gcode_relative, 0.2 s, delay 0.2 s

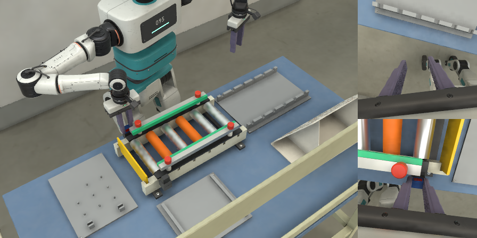R 275 -339 87, 0 0 -100, -23 -97 0, 25. L 331 296 159, 0 0 -100, 16 -99 0, 52. Base. Camera 1141 -926 1248, -47 48 -74, 73 68 -2

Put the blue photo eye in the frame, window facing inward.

T1 G91 G1 X0.0 Y0.0 Z0.0 A0.0 B0.0 C0.0 S36.9
T2 G91 G1 X0.0 Y0.0 Z0.0 A0.0 B0.0 C0.0 S51.4
